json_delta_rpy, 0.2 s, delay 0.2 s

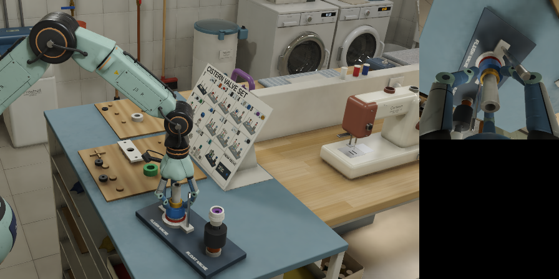R 497 -208 89, 0 0 -100, 97 26 0, 44, tips 0 -29 147, 27 16 147, -26 15 146. Base. Camera 62 -1245 902, 40 78 -48, 91 -42 6

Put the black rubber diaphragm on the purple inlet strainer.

{"arm": {"position": {"x": 0.0, "y": 0.0, "z": 6.4}, "grip": 0.30}}
